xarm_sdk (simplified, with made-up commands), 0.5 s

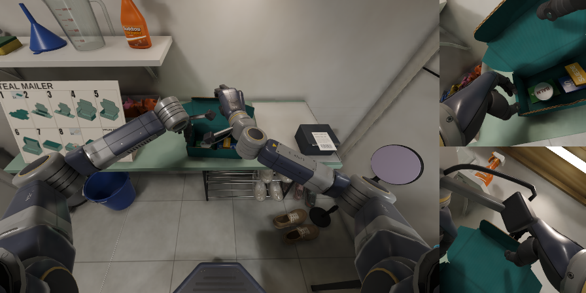R 634 -2 200, 79 23 -57, 55 16 82, 27, tips 15 27 124, 23 69 125, 7 68 126, -10 40 63, -22 40 57. L 580 123 75, 1 0 -100, -99 -15 -1, 20, tips 15 -30 123, 23 -63 125, 6 -67 126, -10 -40 65, -21 -39 59. Base. Head 0 49. Camera 110 0 559, 66 0 -75, 0 -100 0
right.set_servo_cartesian([634.0, -1.9, 200.2, 124.9, -0.1, 106.1])
right.set_gripper_position(237)
right.move_thumb(15.1, 26.8, 124.3)
right.move_index(23.4, 69.4, 125.2)
right.move_middle(6.5, 67.8, 125.6)
right.move_ring(-10.0, 40.3, 62.6)
right.move_little(-21.7, 39.8, 56.6)
left.set_servo_cartesian([579.7, 122.8, 74.6, -179.5, -0.3, -81.4])
left.set_gripper_position(177)
left.move_thumb(15.3, -30.1, 123.2)
left.move_index(23.0, -63.5, 124.6)
left.move_middle(6.2, -66.9, 125.5)
left.move_ring(-9.6, -39.8, 65.5)
left.move_little(-21.3, -39.3, 59.4)
base.move(0.0, 0.0, 0.0)
head.move(0.0, 48.8)

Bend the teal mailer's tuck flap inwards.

right.set_servo_cartesian([615.9, -5.5, 206.3, 126.5, -0.1, 104.6])
right.set_gripper_position(232)
right.move_thumb(15.3, 26.5, 124.4)
right.move_index(23.8, 67.1, 125.7)
right.move_middle(6.1, 68.4, 125.5)
right.move_ring(-10.0, 40.2, 65.8)
right.move_little(-20.9, 39.7, 58.8)
left.set_servo_cartesian([579.6, 123.4, 67.2, -180.1, -0.1, -81.4])
left.set_gripper_position(351)
left.move_thumb(14.9, -18.7, 125.3)
left.move_index(25.3, -79.8, 127.3)
left.move_middle(6.2, -66.9, 124.7)
left.move_ring(-9.7, -39.8, 66.0)
left.move_little(-21.1, -39.5, 59.9)
base.move(0.1, 0.0, 0.0)
